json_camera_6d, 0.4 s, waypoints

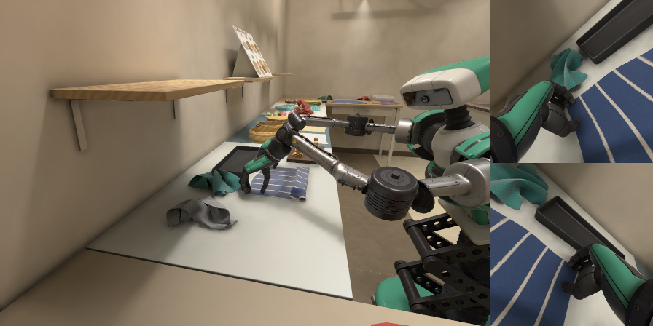R 104 10 1161, 0 94 33, -97 -8 24, 31, tips 15 24 124, 21 70 125, 4 70 125, -12 71 121, -28 72 109. L 38 89 934, 0 94 33, 97 9 -24, 32, tips 15 -23 124, 21 -70 125, 4 -70 125, -12 -71 122, -27 -72 109. Base. Camera 406, 0 -94 -33
{"right": {"position": [0.104, 0.010, 1.161], "rotation": [-0.252, 0.321, -0.913, -0.968, -0.082, 0.239], "gripper": 0.031, "thumb": [0.015, 0.024, 0.124], "index": [0.021, 0.070, 0.125], "middle": [0.004, 0.070, 0.125], "ring": [-0.012, 0.071, 0.121], "little": [-0.028, 0.072, 0.109]}, "left": {"position": [0.038, 0.089, 0.934], "rotation": [0.259, -0.321, 0.911, 0.966, 0.085, -0.244], "gripper": 0.032, "thumb": [0.015, -0.023, 0.124], "index": [0.021, -0.070, 0.125], "middle": [0.004, -0.070, 0.125], "ring": [-0.012, -0.071, 0.122], "little": [-0.027, -0.072, 0.109]}, "base": [0.000, 0.000, 0.000]}

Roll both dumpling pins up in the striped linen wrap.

{"right": {"position": [0.105, 0.015, 1.163], "rotation": [-0.253, 0.322, -0.912, -0.967, -0.076, 0.241], "gripper": 0.021, "thumb": [0.015, 0.029, 0.124], "index": [0.021, 0.064, 0.125], "middle": [0.004, 0.063, 0.125], "ring": [-0.012, 0.065, 0.121], "little": [-0.028, 0.065, 0.109]}, "left": {"position": [0.037, 0.091, 0.934], "rotation": [0.258, -0.321, 0.911, 0.966, 0.067, -0.249], "gripper": 0.021, "thumb": [0.015, -0.029, 0.124], "index": [0.021, -0.063, 0.125], "middle": [0.004, -0.063, 0.125], "ring": [-0.012, -0.062, 0.122], "little": [-0.027, -0.065, 0.109]}, "base": [0.000, 0.000, 0.000]}
